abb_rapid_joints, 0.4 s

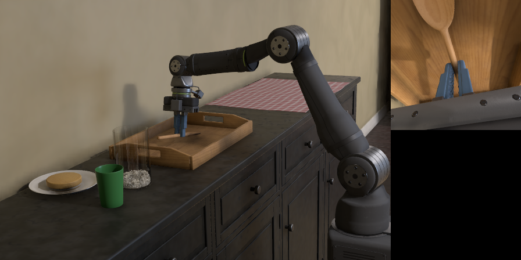R joints 8 38 60 11 83 78, 641 -44 58, -1 19 -98, -100 -5 0, 10. Camera -360 1666 604, 47 -85 -26, -88 -47 -4
MoveAbsJ [7.9,38.5,60.2,10.8,83.3,77.9], vmax, fine, tool0;
g_MoveTo 9.9;

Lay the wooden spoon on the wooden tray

MoveAbsJ [8.4,39.7,61.7,1.3,78.8,78.8], vmax, fine, tool0;
g_MoveTo 0.0;
